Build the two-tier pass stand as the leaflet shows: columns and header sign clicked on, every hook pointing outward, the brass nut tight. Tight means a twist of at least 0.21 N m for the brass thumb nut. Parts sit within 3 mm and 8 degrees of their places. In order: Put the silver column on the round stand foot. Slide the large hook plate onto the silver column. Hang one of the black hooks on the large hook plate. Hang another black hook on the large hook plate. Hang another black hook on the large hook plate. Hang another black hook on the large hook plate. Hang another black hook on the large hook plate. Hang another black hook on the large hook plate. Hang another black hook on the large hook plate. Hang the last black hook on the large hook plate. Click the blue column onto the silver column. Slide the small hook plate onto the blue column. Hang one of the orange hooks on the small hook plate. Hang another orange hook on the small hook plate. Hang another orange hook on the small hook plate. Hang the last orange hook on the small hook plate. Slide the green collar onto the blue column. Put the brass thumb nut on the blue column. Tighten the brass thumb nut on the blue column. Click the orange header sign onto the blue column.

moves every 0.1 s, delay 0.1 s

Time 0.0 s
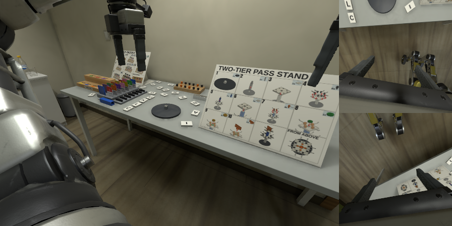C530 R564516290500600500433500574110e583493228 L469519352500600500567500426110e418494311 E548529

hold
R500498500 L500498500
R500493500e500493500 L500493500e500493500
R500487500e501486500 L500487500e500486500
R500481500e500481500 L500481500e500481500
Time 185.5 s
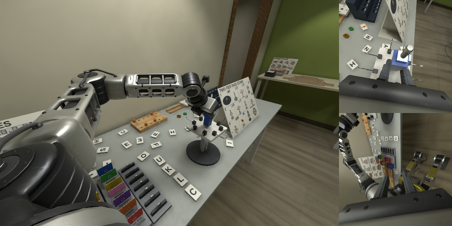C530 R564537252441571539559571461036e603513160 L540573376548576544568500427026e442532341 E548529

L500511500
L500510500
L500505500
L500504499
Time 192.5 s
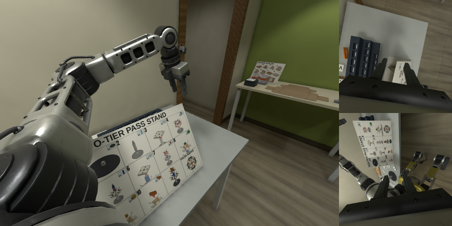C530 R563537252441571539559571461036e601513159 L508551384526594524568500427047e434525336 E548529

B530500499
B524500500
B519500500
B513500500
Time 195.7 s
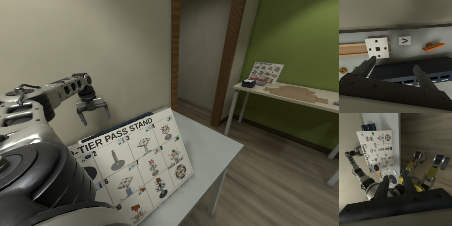C530 R564537252441571539559571461036e603512160 L402596396504600504587494549102e411537322 E548529

L470537480497483503500e493505493
L480537482498487502500
L488533485499492501500
L495524492
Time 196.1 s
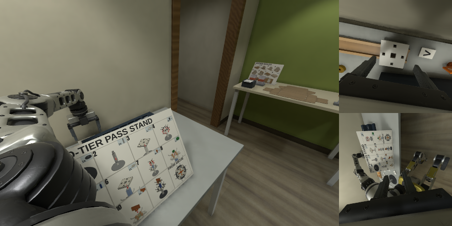C530 R564537252441571539559571461036e603513160 L391613388500600500574500567102e409540320 E548529

L498515497500499500500
L500506500
hold
L500500500
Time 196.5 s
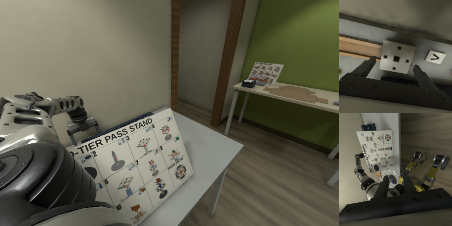C530 R564537252441571539559571461036e603513160 L390618386500600500573500568102e409541320 E548529

hold
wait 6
L499501501
L498503503
L498507504499499500500
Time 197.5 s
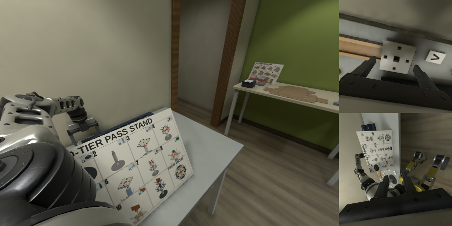C530 R564537252441571539559571461036e603513160 L389619386500600500573500568102e409541321 E548529

L497511504
L498511503
L499510502
L500506501501499500500
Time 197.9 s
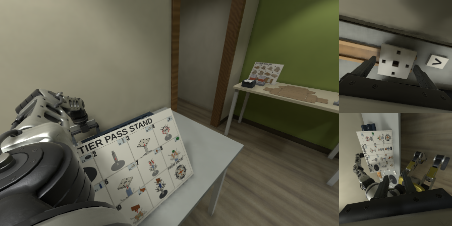C530 R563537252441571539559571461036e603513160 L388623388500600499573500569102e417540327 E548529

hold
hold
hold
L500500500500500500460
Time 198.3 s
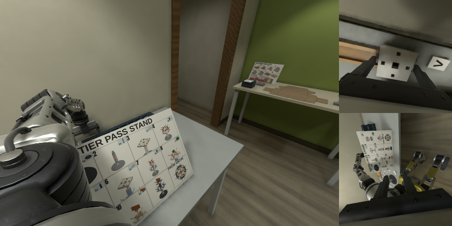C530 R564537252441571539559571461036e603513160 L388624388500600500572500569102e418541328 E548529

L500500500500500500460
L500500500500500500460
L500500500500500500490
L500500500500500500490
L500500500500500500490
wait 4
L501494500
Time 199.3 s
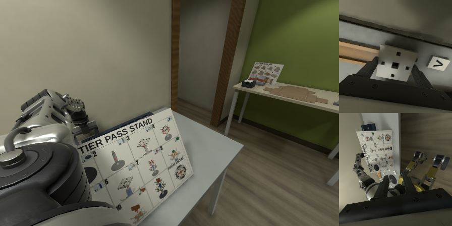C530 R564537252441571539559571461036e603513160 L388624388500600500572500569088e418541328 E548529

L502488501
L506480507503497498500
L511473516506492496500
L519470528510487493500
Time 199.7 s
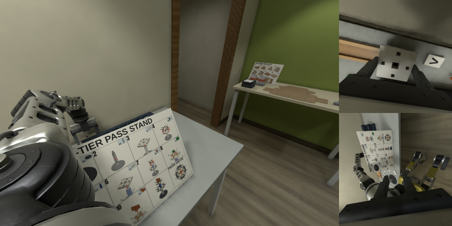C530 R564537252441571539559571461036e603513160 L390619389501600502571498570088e414540325 E548529

L527470536512483491500
L532469540514481488500
L534467541514480486500
L534465538513481485500
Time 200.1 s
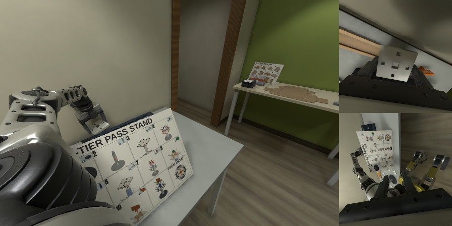C530 R564537252441571539559571461036e603513160 L400606404512597520551477583088e412539324 E548529

L536463535511483484500
L536462531509485482500
L538460528508486482500
L540459523507489482500
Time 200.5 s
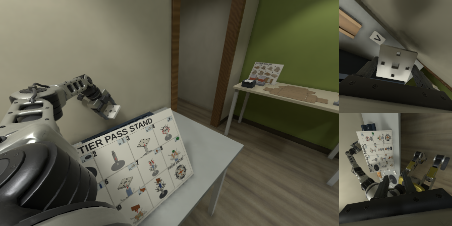C530 R564537252441571539559571461036e603513160 L415590419526588540519454587088e415538326 E548529

L542459518505492482500
L543460513503494482500
L546460508502497483500
L547462502501500484500
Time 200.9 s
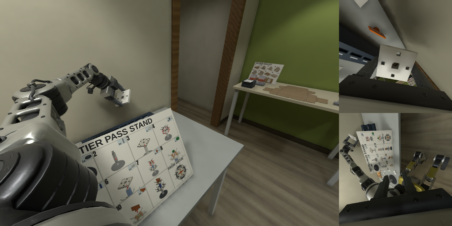C530 R564537252441571539559571461036e603513160 L433573427542575551494446584088e416536327 E548529

L549463498499502485500
L549466493498505488500
L550469488497507490500
L550471483496509491500
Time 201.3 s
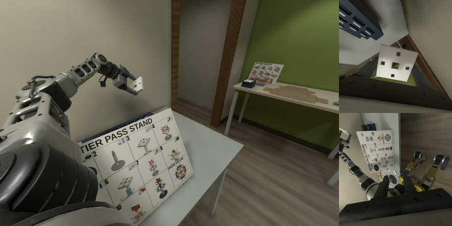C530 R564537252441571539559571461036e603513160 L454557427558565550484449585088e418534329 E548529

L550473479496511493500
L550477474496512495500
L548480470495513497500
L547482467495514499500
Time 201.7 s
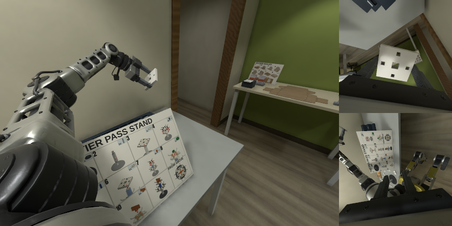C530 R564537252441571539559571461036e603513160 L476545418571561536493456589088e421532331 E548529

L545485464495514500500
L543488460495515502500
L540491458494515504500
L539493455494515506500
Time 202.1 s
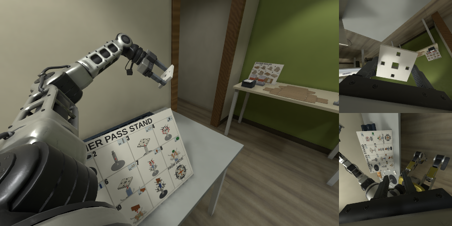C530 R564537252441571539559571461036e603513160 L496539403576563516512463592088e425530333 E548529

L537496453495515507500
L534498451495515509500e514489505
L531501450495515511500
L528503449497514513500
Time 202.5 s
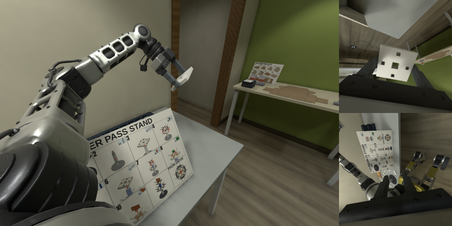C530 R564537252441571539559571461036e603513160 L512537383570572494536473589088e431526336 E548529

L526506449498513515500
L524508449499511517500
L522511449500510518500
L521513450503509518500
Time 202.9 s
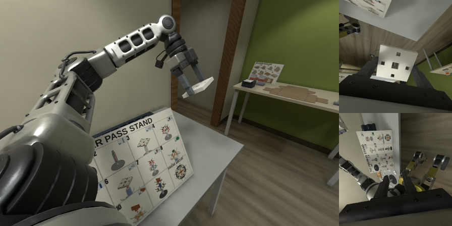C530 R564537252441571539559571461036e603513160 L524539361549585479557487581088e440522338 E548529

L521514451505507519500e531480502
L521515452508506519500e534476499
L520517453510505517500e536477497
L519518456511504514500
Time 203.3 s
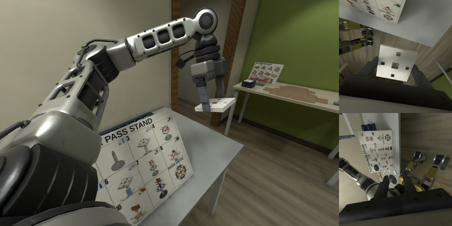C530 R563537252441571539559571461036e603513160 L533546339521596482568499574088e453514340 E548529

L517516460511504512500
L513513469509503508500
L508509480506502505500
L503504491503501502500
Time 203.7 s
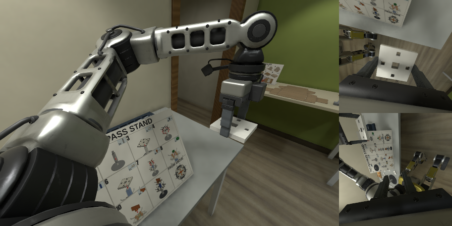C530 R563537252441571539559571461036e603513161 L540553322502600497572500570088e469507337 E548529

L501501498
hold
hold
B497500502
B490500506
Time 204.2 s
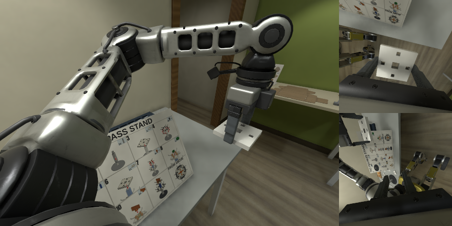C530 R564537252441571539559571461036e603513160 L542554320500600500572500569088e472506337 E548529

B479500512
B467499519
B457499525
B449499531
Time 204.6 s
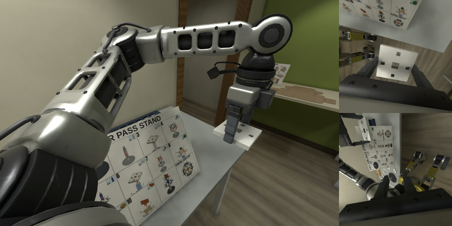C530 R563537252441571539559571461036e603513160 L541554320500600500572500569088e471506336 E548529

R499500500 B443498535
B438498537
L499499499 B434498539
B433498540
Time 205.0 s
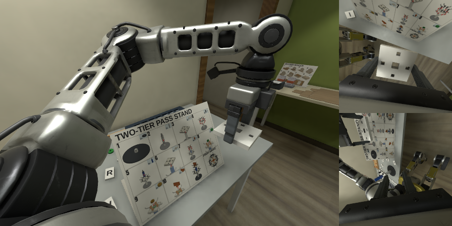C530 R563537252441571539559571461036e603513160 L541554320500600500572500569088e471506337 E548529

B434497540
B437497538
B442498535
B448499531
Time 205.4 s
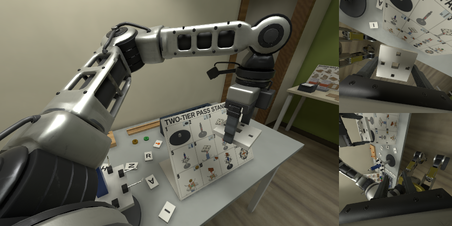C530 R563537252441571539559571461036e603513161 L541554320500600500572500569088e471506337 E548529

B456499527
B465499521
B475499515
L502500500 B486500508
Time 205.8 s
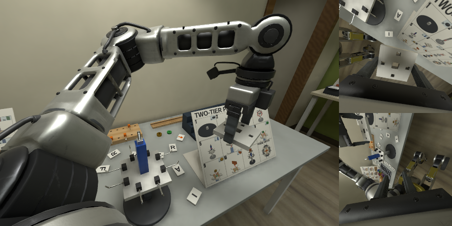C530 R563537252441571539559571461036e604513161 L541554320501600500572499569088e472506337 E548529

R501500500 B497500506
B504500513
L501501501 B507500528
R500500501 B509501543
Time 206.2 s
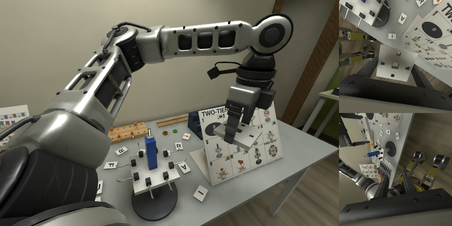C530 R563537252441571539559571461036e603513160 L542554320500600500572500569088e472506337 E548529

L498500501 B511501555
B513501564
R500500501 B514501569
B515501571
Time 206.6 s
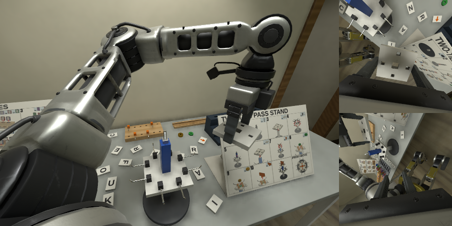C530 R564537252441571539559571461036e603513161 L541554320500600500572500569088e471506337 E548529

B514501568
B513501562
B511500552
B508500539
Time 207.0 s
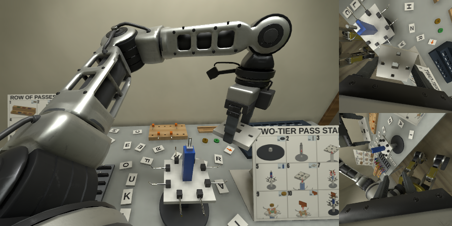C530 R563537252441571539559571461036e603513161 L541554320500600500572500569088e471506337 E548529

B505500524
L500499499
R500500498 L501499499
hold
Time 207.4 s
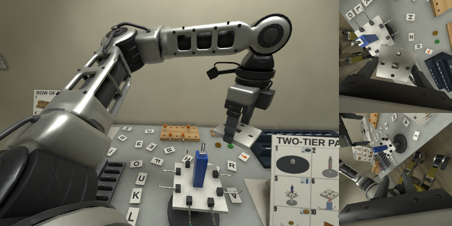C530 R563537252441571539559571461036e603513160 L541554320500600500572500569088e471506337 E548529

hold
hold
L495494498500506500500
L488487494500513500500
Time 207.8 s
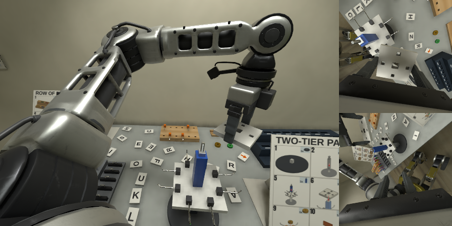C530 R564537252441571539559571461036e603513160 L542554320500600500572500569088e472506337 E548529

L477480490500523500500
L469476486500531500500
L463480484500535500500
L460490482500536501500
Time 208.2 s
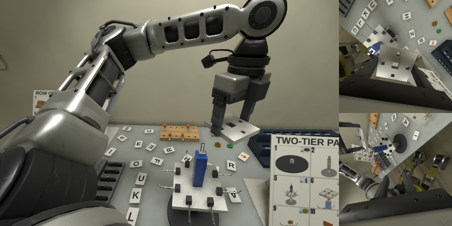C530 R564537252441571539559571461036e603513160 L533546316501600500590499543088e465506337 E548529

L465504484500530501500
L474514488500522501500e480509502
L485516493499513501500
L494511497
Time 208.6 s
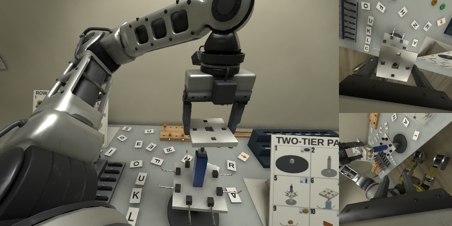C530 R564537252441571539559571461036e603513160 L518547309501600501600499500088e454509338 E548529

L499506500
L500502500500500500500
hold
hold
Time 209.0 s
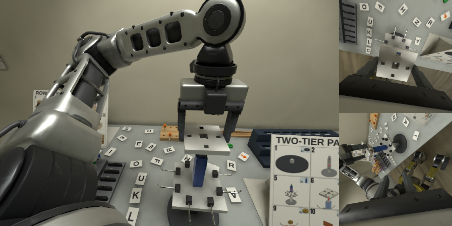C530 R564537252441571539559571461036e603513160 L517550308500600500600500495088e453511338 E548529

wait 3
L500500500
L501501500
L501503500
L500505500
L500508500
